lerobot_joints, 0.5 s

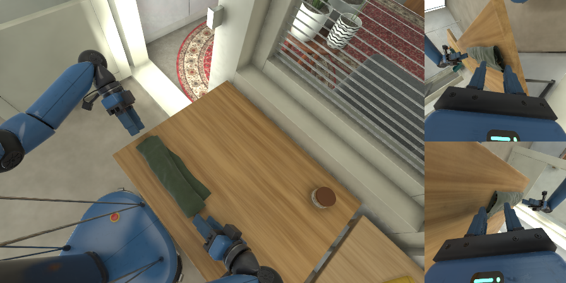R joints 27 -7 98 51 -113 -49, 359 -179 46, 0 80 -60, -55 50 67, 39. L joints 26 -5 97 51 -112 -47, 372 179 51, 0 -80 -59, 55 50 -68, 39. Torso joints 688. Base. Camera 293 -200 679, 35 27 -90, 76 -65 9
{"right_j1.pos": 27.0, "right_j2.pos": -6.5, "right_j3.pos": 98.2, "right_j4.pos": 50.6, "right_j5.pos": -112.6, "right_j6.pos": -48.8, "right_grip.pos": 41, "left_j1.pos": 26.0, "left_j2.pos": -4.9, "left_j3.pos": 97.4, "left_j4.pos": 51.3, "left_j5.pos": -112.4, "left_j6.pos": -47.2, "left_grip.pos": 42, "t1.pos": 687.8, "forward.pos": 0.0, "left.pos": 0.0, "turn_left.pos": 0.0}

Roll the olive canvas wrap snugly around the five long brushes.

{"right_j1.pos": 26.5, "right_j2.pos": -7.0, "right_j3.pos": 96.0, "right_j4.pos": 52.1, "right_j5.pos": -111.1, "right_j6.pos": -32.8, "right_grip.pos": 33, "left_j1.pos": 24.6, "left_j2.pos": -5.0, "left_j3.pos": 95.8, "left_j4.pos": 52.9, "left_j5.pos": -110.6, "left_j6.pos": -30.0, "left_grip.pos": 33, "t1.pos": 687.8, "forward.pos": 0.0, "left.pos": 0.0, "turn_left.pos": 0.0}
